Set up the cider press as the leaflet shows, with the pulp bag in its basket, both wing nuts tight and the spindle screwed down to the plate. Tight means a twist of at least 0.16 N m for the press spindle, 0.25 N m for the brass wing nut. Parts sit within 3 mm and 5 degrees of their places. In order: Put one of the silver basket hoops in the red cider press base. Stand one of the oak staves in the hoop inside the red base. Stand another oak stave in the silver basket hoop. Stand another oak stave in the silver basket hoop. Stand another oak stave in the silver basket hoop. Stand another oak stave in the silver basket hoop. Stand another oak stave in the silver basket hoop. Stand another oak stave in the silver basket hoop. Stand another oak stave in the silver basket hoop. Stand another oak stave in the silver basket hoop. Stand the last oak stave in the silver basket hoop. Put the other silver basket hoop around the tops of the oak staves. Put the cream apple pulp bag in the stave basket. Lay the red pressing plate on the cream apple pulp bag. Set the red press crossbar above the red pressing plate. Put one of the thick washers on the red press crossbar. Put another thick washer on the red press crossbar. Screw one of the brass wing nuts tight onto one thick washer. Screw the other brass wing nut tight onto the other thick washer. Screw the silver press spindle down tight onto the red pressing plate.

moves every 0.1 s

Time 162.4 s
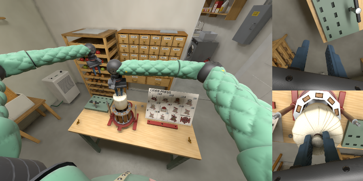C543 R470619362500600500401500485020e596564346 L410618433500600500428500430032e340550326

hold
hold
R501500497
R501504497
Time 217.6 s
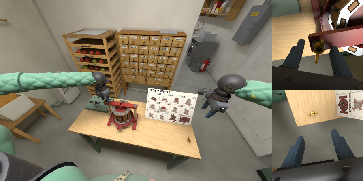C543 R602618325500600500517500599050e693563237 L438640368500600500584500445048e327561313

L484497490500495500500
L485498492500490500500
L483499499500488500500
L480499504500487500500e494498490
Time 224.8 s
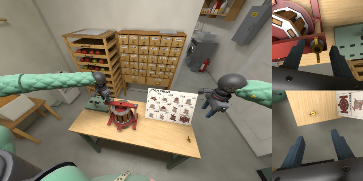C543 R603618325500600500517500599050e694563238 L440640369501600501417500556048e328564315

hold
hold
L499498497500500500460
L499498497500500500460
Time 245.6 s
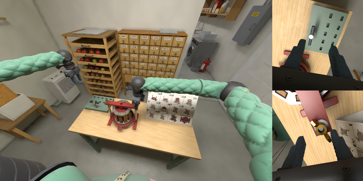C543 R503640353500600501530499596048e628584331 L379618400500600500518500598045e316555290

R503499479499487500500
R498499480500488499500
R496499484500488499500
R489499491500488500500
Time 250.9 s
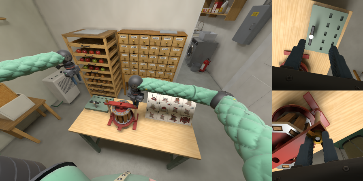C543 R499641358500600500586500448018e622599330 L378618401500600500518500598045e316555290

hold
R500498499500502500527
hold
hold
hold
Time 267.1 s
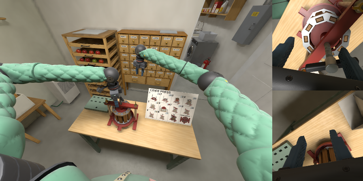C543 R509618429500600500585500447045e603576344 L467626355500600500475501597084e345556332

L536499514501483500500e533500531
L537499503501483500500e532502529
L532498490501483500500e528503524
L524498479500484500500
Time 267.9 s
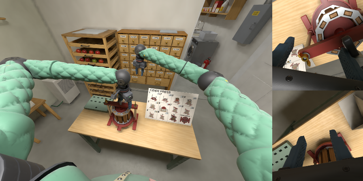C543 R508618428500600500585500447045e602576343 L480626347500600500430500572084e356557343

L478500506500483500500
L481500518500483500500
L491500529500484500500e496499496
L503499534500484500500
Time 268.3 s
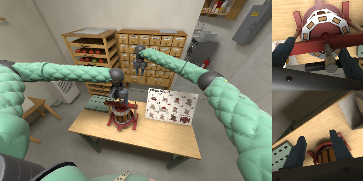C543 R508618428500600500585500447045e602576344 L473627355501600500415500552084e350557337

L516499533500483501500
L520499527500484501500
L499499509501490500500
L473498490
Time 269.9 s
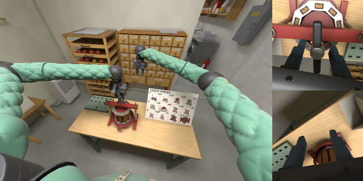C543 R508618428500600500585500447045e603576343 L470627362500600500406500533036e348558336

L501498499500500500464
hold
L501498499500510500500e503497503
L501498499500528500500
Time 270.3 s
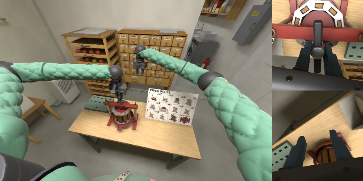C543 R508618428500600500585500447045e602576343 L470627362500600500407500538023e347558335

L501498499500541500500
L500498499500544500500
L500498499501544500500e503499502
L500498499501545500500
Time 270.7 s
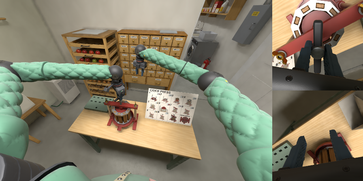C543 R508618428500600500585500447045e602576343 L470627362500600500447500585023e348557336

L500498499501545500500
L500498499501545500500e503499503
L500498499501544500500
L500498499501545500500
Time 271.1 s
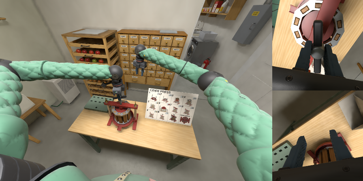C543 R508618428500600500585500447045e602576343 L470627362500600500510500600023e348556336

L500498500501542500500e503500503
L500498500501534500500
L500498500501525500500
L500498500501513500500
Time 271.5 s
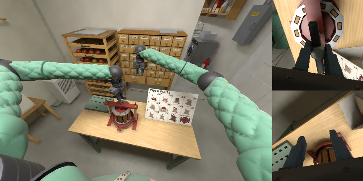C543 R508618428500600500585500447045e602576343 L470628362500600500556500583023e348556336

hold
hold
L501498499500503500522
hold
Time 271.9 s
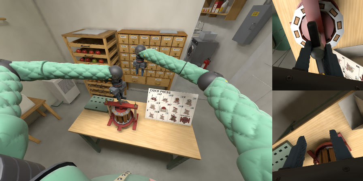C543 R508618428500600500585500447045e602576343 L470628362500600500557500582025e348556336

hold
hold
L501496498
L501485498
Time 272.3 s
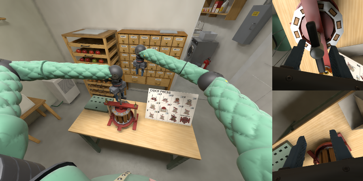C543 R508618428500600500585500447045e602576343 L470627362500600500559500581045e348556335

Re491502503 L501473497e502489501
L503464490e502485501
L505462480e503486501
L506469473e503488501
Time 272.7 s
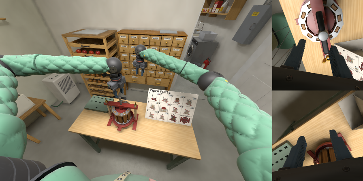C543 R508618428500600500585500447045e603576343 L471612357500600500559500581045e347549335

L506477471e502493501
L506483475
L504488480
L502494489
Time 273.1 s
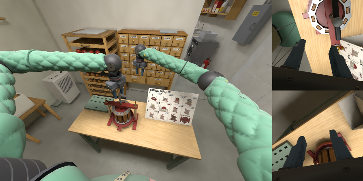C543 R508617428500600500585500447045e602576343 L472606348501600500559499580045e347545335

hold
hold
hold
hold
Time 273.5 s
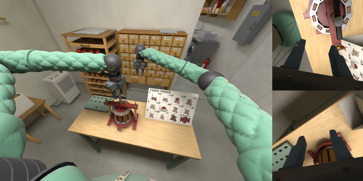C543 R508618428500600500585500447045e602576343 L472606348501600500559500580045e348545335

hold
hold
hold
hold
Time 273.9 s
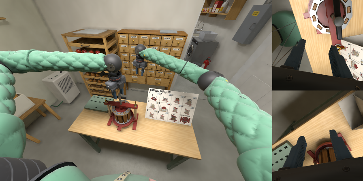C543 R508618428500600500585500447045e602576343 L472606348501600500559500580045e348545335

hold
hold
hold
hold
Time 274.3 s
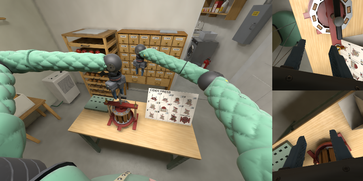C543 R508618428500600500585500447045e602576343 L472606348501600500559500580045e348545335

done
